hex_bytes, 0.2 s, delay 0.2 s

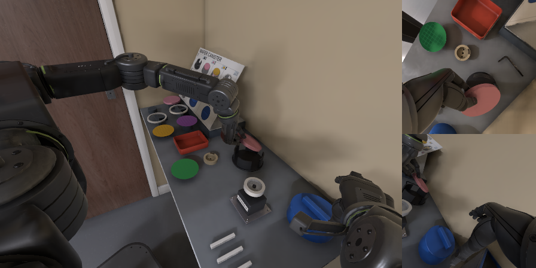R 254 311 200, 23 91 35, 50 -42 76, 81, tips 13 -10 103, 18 89 104, 3 90 105, -11 90 102, -24 88 86. L 138 386 505, 78 59 20, 57 -81 15, 1, tips 13 -30 104, 13 -50 105, 5 -38 53, -9 -36 47, -18 -35 42. Base. Camera 1352, -1 58 81, 100 1 0

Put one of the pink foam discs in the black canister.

8008008008008008000008008008008008008008008008008008008008008008007F975E886800800800FFF800800800800800800800800800800800800800800800800800800
